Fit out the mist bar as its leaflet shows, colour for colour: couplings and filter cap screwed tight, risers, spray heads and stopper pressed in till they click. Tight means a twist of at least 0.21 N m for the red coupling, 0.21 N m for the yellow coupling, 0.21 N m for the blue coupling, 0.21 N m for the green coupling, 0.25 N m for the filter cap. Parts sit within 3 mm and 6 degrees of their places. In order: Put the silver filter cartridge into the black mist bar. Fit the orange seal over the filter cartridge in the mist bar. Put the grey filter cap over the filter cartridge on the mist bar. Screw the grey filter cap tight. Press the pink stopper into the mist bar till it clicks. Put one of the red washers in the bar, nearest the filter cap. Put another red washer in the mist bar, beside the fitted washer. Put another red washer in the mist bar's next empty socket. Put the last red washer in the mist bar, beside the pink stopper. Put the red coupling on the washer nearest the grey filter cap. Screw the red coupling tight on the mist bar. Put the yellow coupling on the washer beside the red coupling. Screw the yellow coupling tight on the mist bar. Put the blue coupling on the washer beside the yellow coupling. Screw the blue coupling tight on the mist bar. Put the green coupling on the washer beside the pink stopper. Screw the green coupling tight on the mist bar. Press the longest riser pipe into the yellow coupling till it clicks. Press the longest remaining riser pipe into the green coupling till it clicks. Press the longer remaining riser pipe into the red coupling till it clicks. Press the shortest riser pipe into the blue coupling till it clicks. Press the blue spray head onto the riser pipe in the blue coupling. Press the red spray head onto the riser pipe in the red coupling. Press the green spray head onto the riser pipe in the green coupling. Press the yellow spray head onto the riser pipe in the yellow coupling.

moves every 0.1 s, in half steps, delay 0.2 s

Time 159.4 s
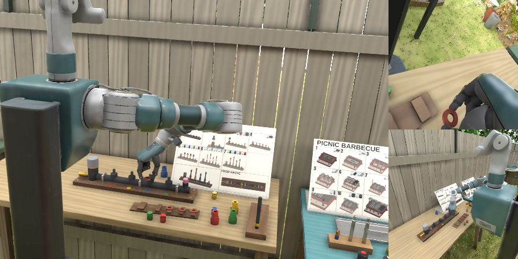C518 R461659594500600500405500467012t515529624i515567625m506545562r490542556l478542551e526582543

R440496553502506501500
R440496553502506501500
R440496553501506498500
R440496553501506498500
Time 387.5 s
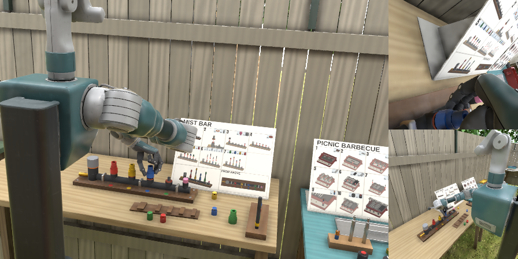C518 R463665620518595474589496545030t516522624i523566625m506568625r490543556l478542551e493608566

Rt500501500i501501500
Rr500500504l500500503
Rr500500502l500500502
Rm500501500r500500502l500500502
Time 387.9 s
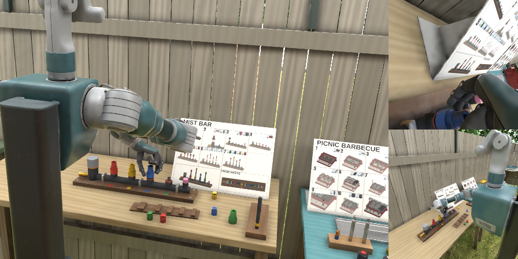C518 R463665620518595474589496545039t515519624i523573625m507573625r490541562l479539556e493608566

hold
Rr500500502
R498500499502498501500r500499501
R499498497504494504500
R498498495509488509500
R502498492515480514500
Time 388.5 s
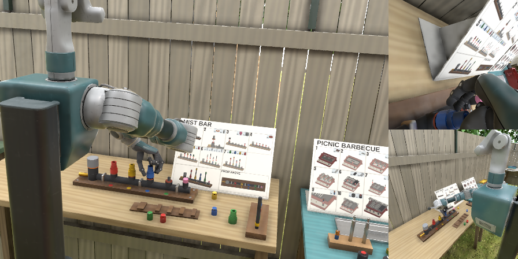C518 R462666620517595475588496546038t515520624i524573625m507574625r490540566l478539559e493608566

R500498491519476516500
R502498492521474517500
R499498493520474519500
R500498491520474519500
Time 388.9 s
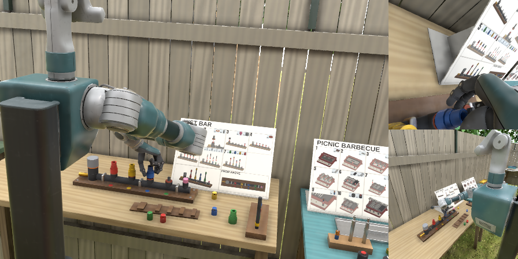C518 R463665619510599487581499558038t515520624i524573625m507574625r490540566l478539559e501608561

R499498493515464514500e551484456
R500498496507444508500e552472459
R498498499501422503500e554464455
R498500499500408500500e554458451
